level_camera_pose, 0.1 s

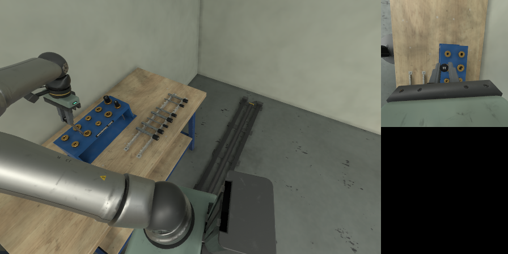R -486 525 429, -25 94 -21, -91 -16 37, 18. Base. Camera 827, 0 80 60, 100 0 0
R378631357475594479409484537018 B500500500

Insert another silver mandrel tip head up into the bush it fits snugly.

R372631356475592470412491547000
